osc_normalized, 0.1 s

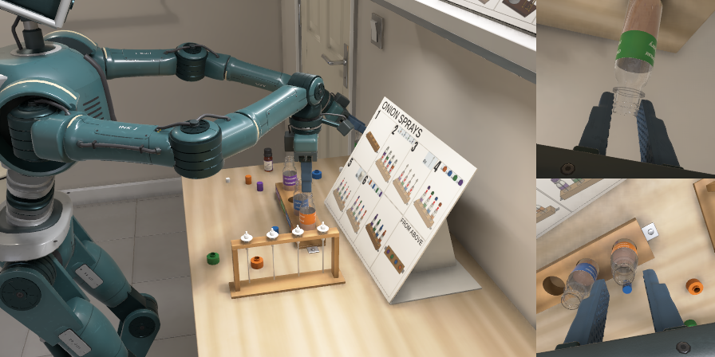R 561 -174 996, 0 0 -100, -26 -97 0, 34. L 801 188 962, 81 -5 -59, 6 100 0, 24. Base. Camera 301 -1313 1575, 14 89 -44, 98 -17 -4

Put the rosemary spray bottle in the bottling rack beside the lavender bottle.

[0.000, 0.000, 0.000, 0.000, 0.000, 0.000, 0.37, 0.000, 0.000, 0.000, 0.000, 0.000, 0.000, 1.00, 0.000, 0.000, 0.000]
